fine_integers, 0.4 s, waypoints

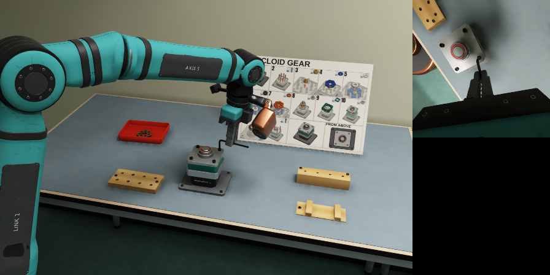R 559 -461 137, -1 14 -99, 93 -35 -6, 4. Camera -499 -557 749, 86 14 -49, 15 -99 -1
55946,-46142,13716,-24821,-17124,-1056,409

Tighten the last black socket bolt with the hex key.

55079,-45544,13549,-27029,-13485,-1322,49
